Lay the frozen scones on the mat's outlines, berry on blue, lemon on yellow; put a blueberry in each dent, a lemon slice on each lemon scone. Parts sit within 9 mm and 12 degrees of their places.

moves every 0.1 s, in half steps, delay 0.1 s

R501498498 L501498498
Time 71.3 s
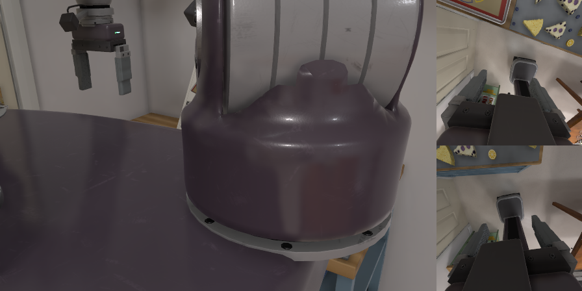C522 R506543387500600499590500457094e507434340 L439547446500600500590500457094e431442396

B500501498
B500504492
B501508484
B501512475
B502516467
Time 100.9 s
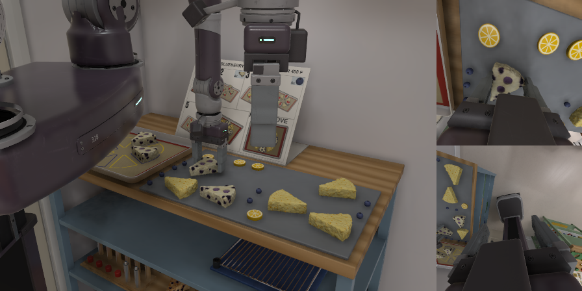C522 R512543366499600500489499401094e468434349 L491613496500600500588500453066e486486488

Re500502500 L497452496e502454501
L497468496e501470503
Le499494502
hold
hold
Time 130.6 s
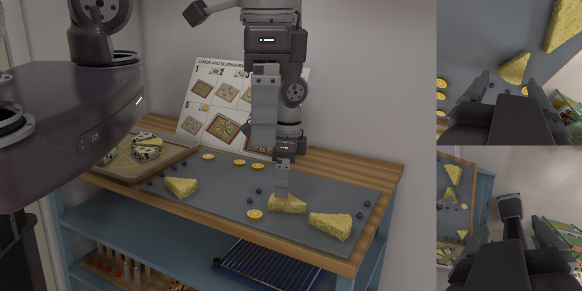C522 R512543366499600500489500401094e467435349 L535606450499600500479500402084e517482446

hold
L496498498
hold
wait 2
L496518498
L495538497501502498500
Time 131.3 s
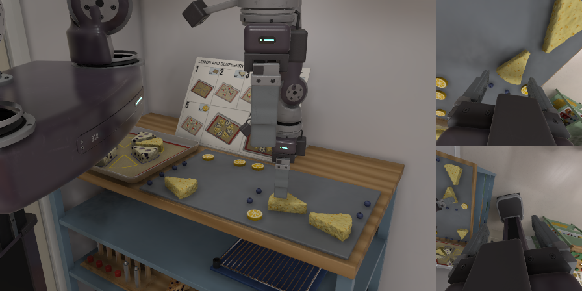C522 R512543366499600500489500401094e467435349 L535607450500600500479500402084e518484446

L495540497
L496528498
L498516499
L498508499
hold
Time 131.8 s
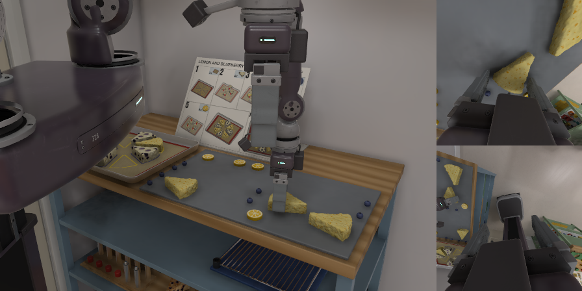C522 R512543366499600500489500401094e467435349 L534615450500600500478500402084e519491446

L496500498
L498498499500500500473
L498498499
hold
hold
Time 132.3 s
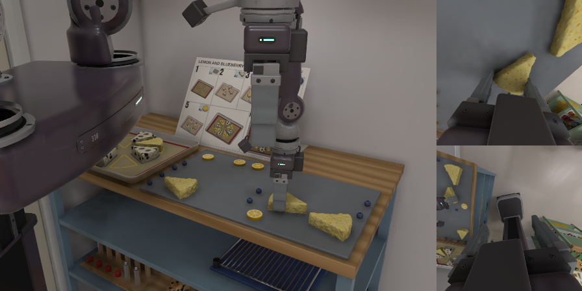C522 R512543366499600500489500401094e467435349 L534616450500600500478500402066e519491446

L498496499
L498482499
L498466499
L499454497
L497450496
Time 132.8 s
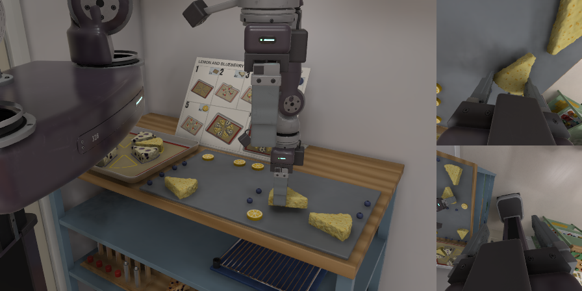C522 R512543366499600500489499401094e467435349 L534610450500600500478500402066e518485446

L496468498
L498488499
hold
hold
L498496519500496500500
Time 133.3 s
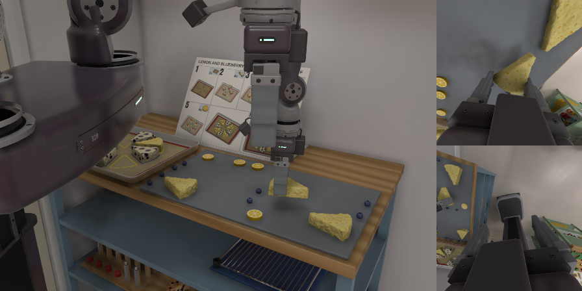C522 R512543366499600500489500401094e467435349 L534606449500600500478500402066e517481445

L497494543500492500500
L492492572500486500500
L483492596500484500500
L470492610500484500500
L456492614503484499500
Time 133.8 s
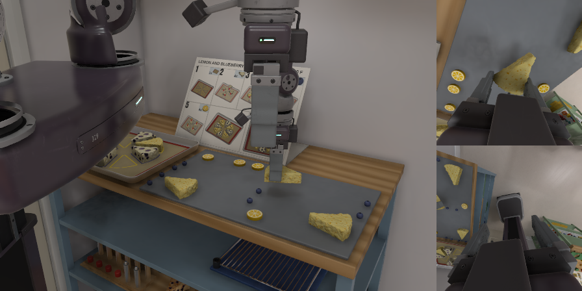C522 R512543366499600500489500401094e467435349 L531605471500600499490499400066e512481462

L444492613503484499500
L434492610502484501500
L424492603502486501500
L418494598502486501500
L411494593502486501500
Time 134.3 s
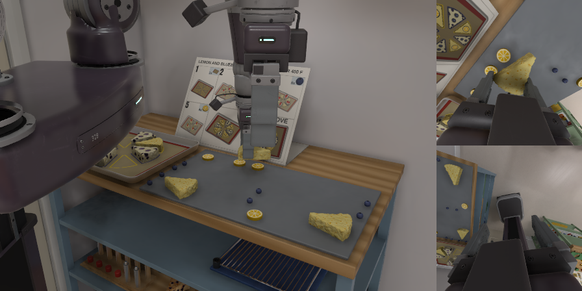C522 R512543366499600500489500401094e467435349 L513603501500600499505499400066e496481484

L408494587502488501500
L401496581502488501500
L396496574502488501500
L389496569502488501500
L386498563502488501500
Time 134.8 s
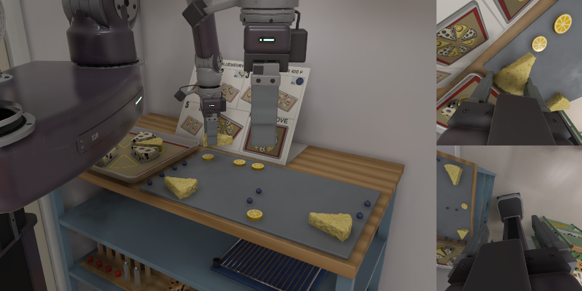C522 R512543366499600500489500401094e468435349 L485603523501600499516499401066e474482498

L383498555502488501500
L381498550501488503500
L378500542501488503500
L376500536502488501500
L375500529502486501500
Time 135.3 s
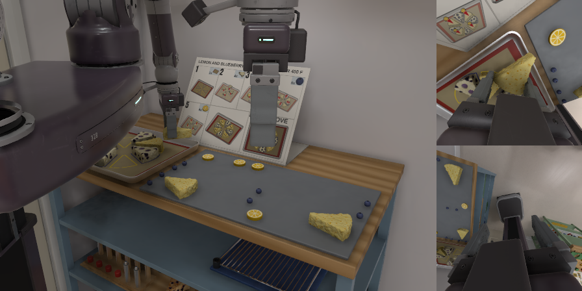C522 R512543366499600500489500401094e468435349 L453603537501600500527499404066e450484505

L372502521501486503500
L372502512501484503500
L372504503501482503500
L372504494501482503500
L374506484501480503500
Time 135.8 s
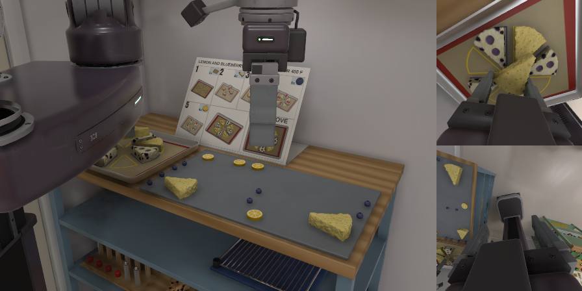C522 R512543366499600500489500401094e468435349 L418605540501600500542499409066e427489504

L390506474501480503500
L410508466499480502500
L437506470499484502500
L465502476501490503500
L485500486
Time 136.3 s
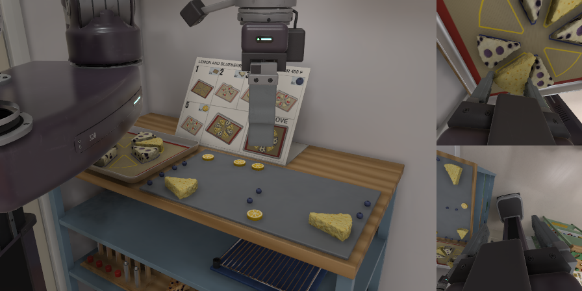C522 R512543366499600500489500401094e467435349 L396607533500600500556500417066e413491499

L496498494500498500500
hold
hold
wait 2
L503498499
hold
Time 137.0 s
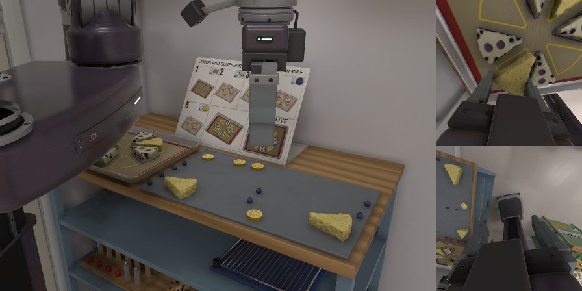C522 R512543366499600500489500401094e467435349 L396607533500600500556500417066e412492499

hold
hold
L502518496
L502538496
L501538498
L500528500
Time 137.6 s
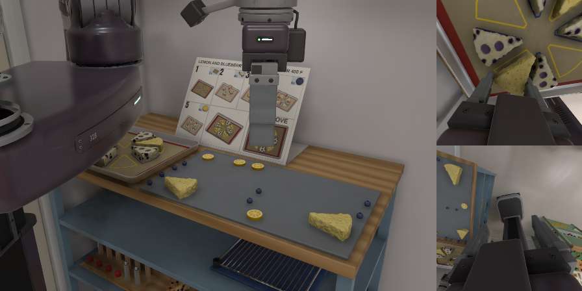C522 R512543366499600500489500401094e467435349 L396613533500600500556500417066e412498499

L501518498
L502508496500500500514
L501500498502500501507
hold
L501498498500500500500
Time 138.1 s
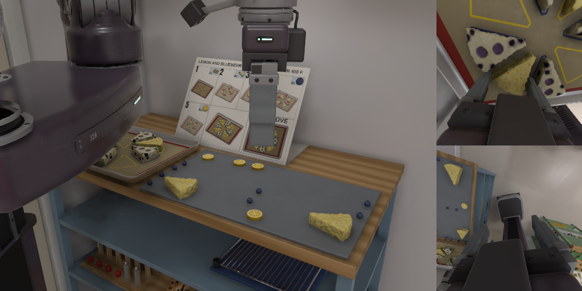C522 R512543366499600500489500401094e467435349 L396617533500600500556500417073e412500500

hold
hold
L502478496
L504458497500498500500
L518448495500488500500
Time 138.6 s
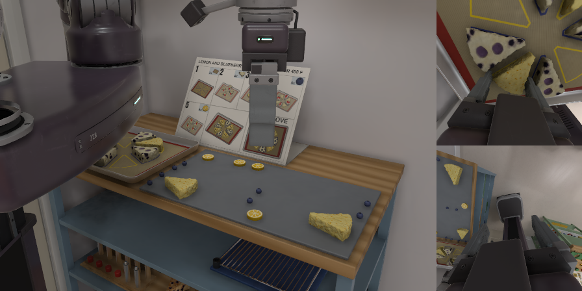C522 R512543367499600500489499401094e468435349 L396614533500600500556500417073e412496499

L536448490500474500500
L557462483500460500500
L576480474498450499500
L587488466498446499500
L595490459498446499511
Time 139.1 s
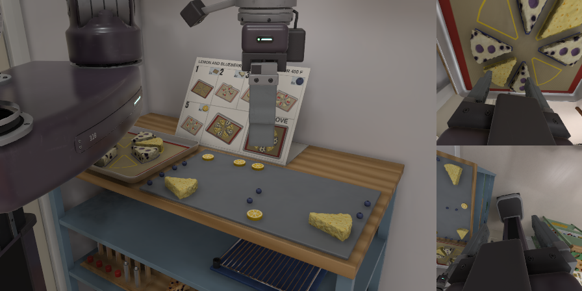C522 R512543366499600500489499401094e468435349 L410604528500600500581501441073e422484500

L602492449500448500500
Re500502500 L607494438500448500500e570474507
L608496432499448497500
L603498427499452497500
L602502420498454499500e587494490
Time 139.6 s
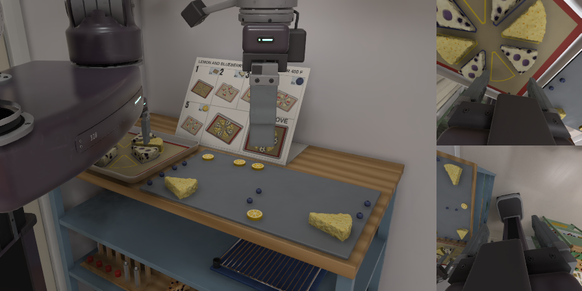C522 R512543366499600500489499401094e467435349 L439603513500600501599500487084e442477500

Re498504499 L596502420500456500500e591500486
L592502418500458500500
L590504410499460497500
L581506401499460497500
L572506399499460497500
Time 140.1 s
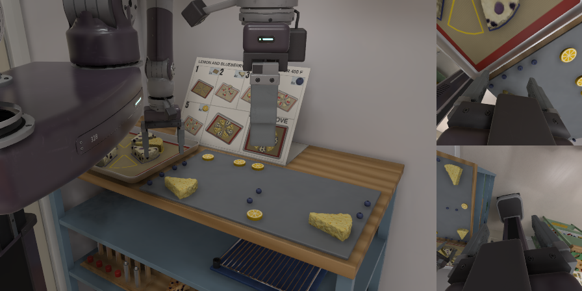C522 R512543366499600500489499401094e467435349 L464604490499600500596501528084e470478493

L559506404499464497500
L542506416499470497500
L527504435499478497500
L515502459499484497500
L506500478
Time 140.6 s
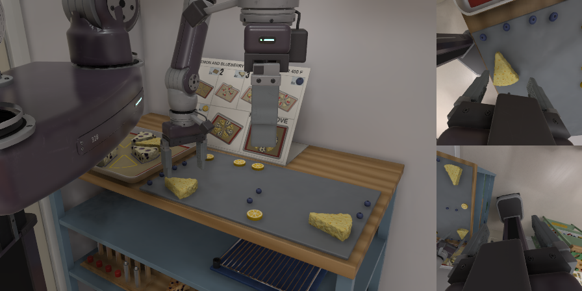C522 R512543366499600500489499401094e467435349 L477606468499600501584501554084e490482481

hold
hold
hold
hold
hold
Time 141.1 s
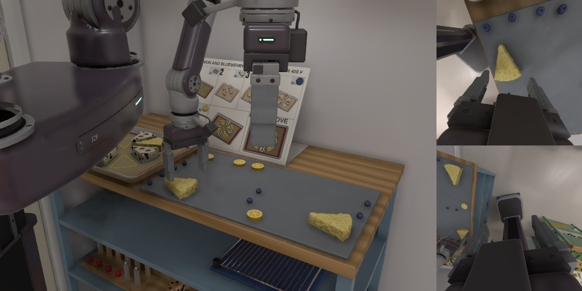C522 R512543366499600500489500401094e467435349 L478606467500600500583500556084e490482481

L496498498
L496500498
hold
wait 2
L497520496500502500500
L495540497500504500500
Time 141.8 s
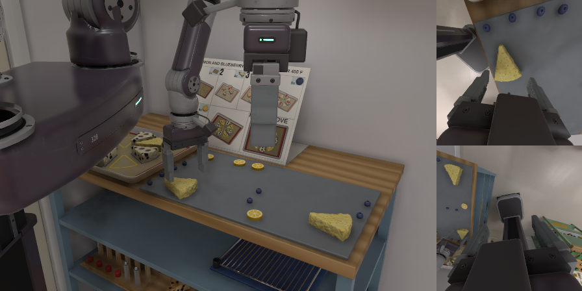C522 R512543366499600500489500401094e467435349 L478607467500600500583500556084e490485481

L496538498
L498528499
L498518499
L499510497
hold
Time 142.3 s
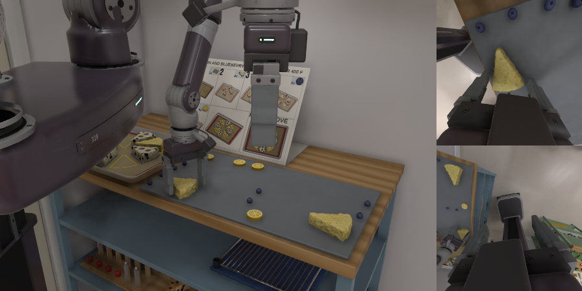C522 R512543366499600500489500401094e467435349 L477616467500600500584500554084e491493482

hold
L498498499501500498473
hold
hold
hold
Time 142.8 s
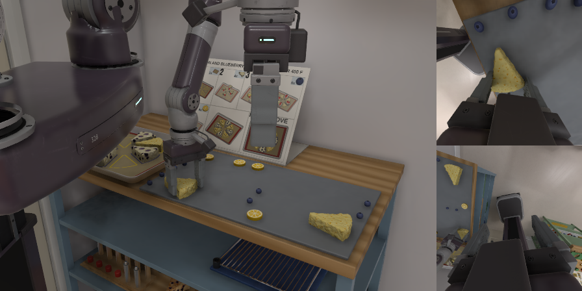C522 R512543366499600500489499401094e467435349 L477616466500600500584500554066e491493483

L498494499
L498482499
L499466497
L499454497
L498452499
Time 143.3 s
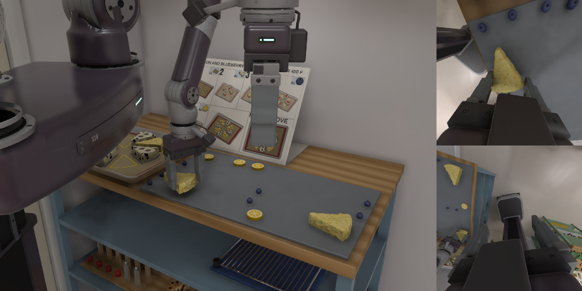C522 R512543366499600500489499401094e467435349 L477610466501600500584499554066e490486482

L498470499
hold
hold
hold
L489496515500506500500
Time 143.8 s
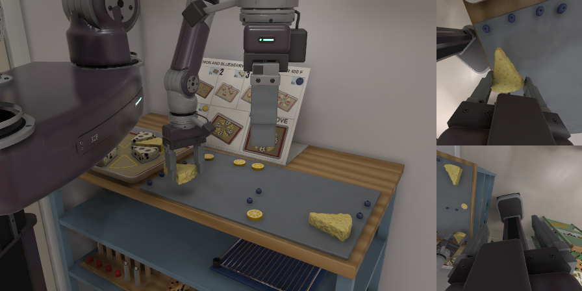C522 R512543366499600500489499401094e467435349 L477606467500600500584500554066e489482481

L479494534500512500500
L464494556499518502500
L451492574502524501500
L437492585502530501500
L425494588502532501500
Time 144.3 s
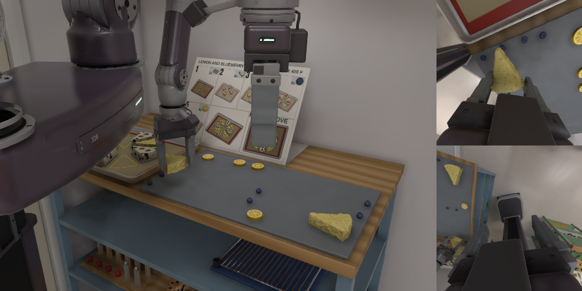C522 R512543367499600500489500401094e467435349 L466605484501600500593499536066e469479493

L413496585502534501500
L407496578501536503500
L404500572501538503500
L405504565502540501500
L411506551502538501500
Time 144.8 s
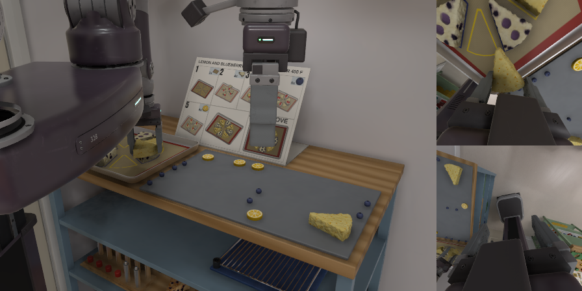C522 R512543366499600500489500401094e467435349 L441605505500600500600500502066e441479499

L424506539502534501500
L444504529502524501500
Re500498500 L465502519500516500500e473508492
L483500507500510500500
hold
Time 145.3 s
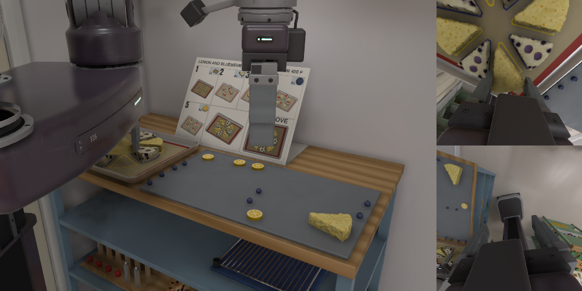C522 R512543366499600500489500401094e467435349 L427607511500600500598500481066e430481499

L500496500
hold
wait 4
L501498498
hold
hold
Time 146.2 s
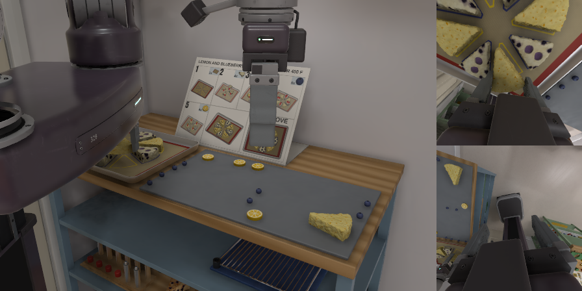C522 R512543366499600500489500401094e467435349 L427607512500600500598500481066e430481499

L501518498
L502538496500498500500
L502538496
L501528498
L501518498
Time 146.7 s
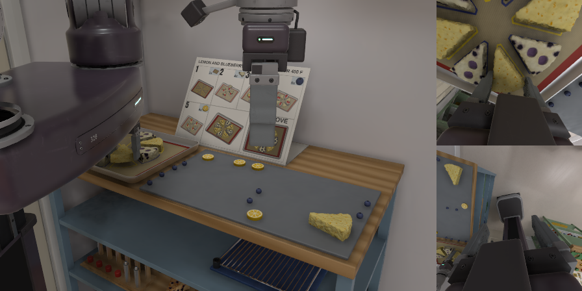C522 R512543367499600500489500401094e467435349 L428615512500600499598500482066e430489501

L501508498502500501514
L499502497502500501507
L499500497500500500500
L501498498
hold
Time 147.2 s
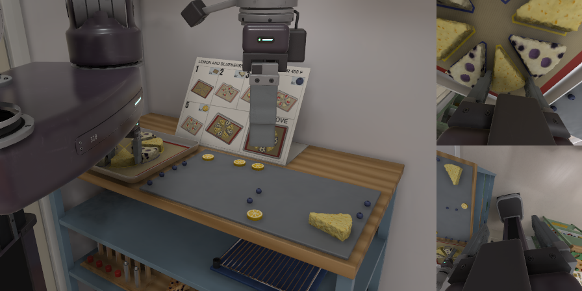C522 R512543366499600500489500401094e467435349 L428617511500600500598500482073e430491501

hold
hold
L501478498
L504456500
L523448513500508500500
L551452524500518500500
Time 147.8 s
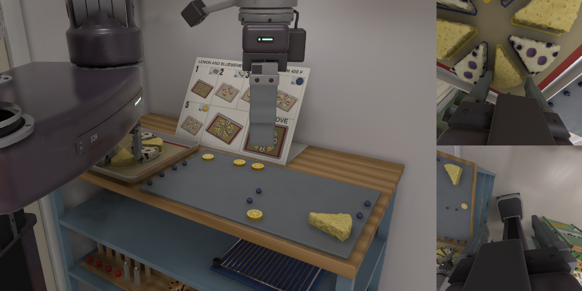C522 R512543366499600500489499401094e467435349 L429611512500600500598500481073e432484500

L583468531500528500500
L609484532500532500500
L623490521500530500500
L627492508501528498511
L627494494499526497500
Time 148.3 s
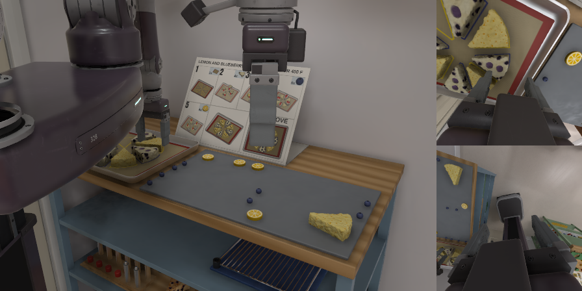C522 R512543367499600499489499401094e467435349 L456604519499600500590501456074e457480500

L625494484499524497500
L625494475501524498500
L622496467501522498500
L620496458499520497500
L617496450499520497500
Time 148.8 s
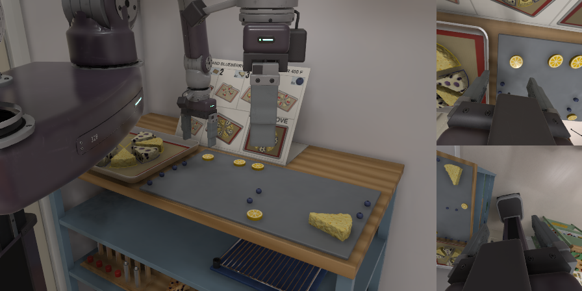C522 R512543366499600500489499401094e467435349 L490603513499600500578501437084e482480492

L613498443499520497500
L611498435499520497500
L605498428499520497500
L601498422499520497500
L597498418499520497500
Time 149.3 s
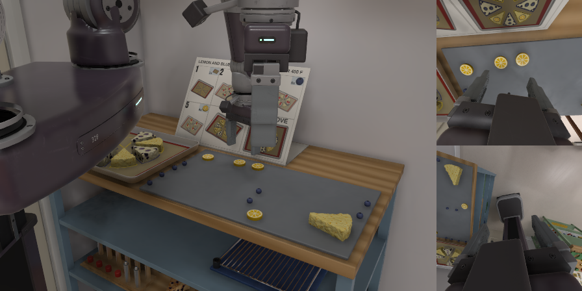C522 R512543366499600500489499401094e467435349 L521603496499600500565501424084e502482476

L592498413499522497500
L587500406499522497500
L581500401498524499500
L576500397498526499500
L571502394499526497500
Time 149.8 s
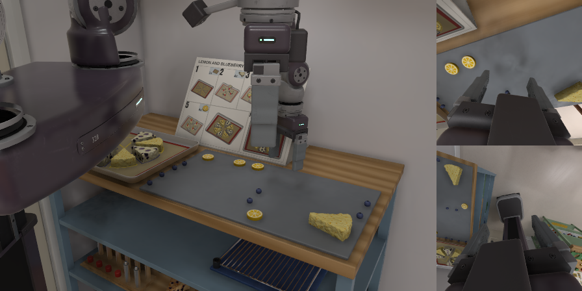C522 R512543366499600500489499401094e467435349 L545603471499600501547501411084e516485456

L563504391499528497500
L557504385498530499500
L546504380498534499500
L534506379498538499500
L517508391498540499500
